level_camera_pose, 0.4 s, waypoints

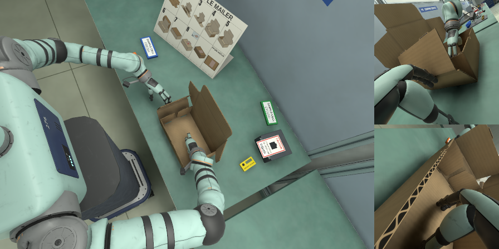R 136 960 226, 16 98 9, -32 -4 95, 81, tips 11 -11 102, 17 87 105, 3 87 104. L -13 916 427, 22 91 -36, -86 35 37, 76, tips 12 5 105, 17 -83 105, 4 -83 106. Base. Camera 971, 12 94 33, 99 -12 0
R534740307516598509468496595081t500500500i500500500m500500500 L497729357522591464414535537076t500500500i500500500m500500500 B500500500

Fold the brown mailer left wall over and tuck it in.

R534743306515599508468498595081t502504502i501499500m500500501 L504724347533584456428553545076i501498499
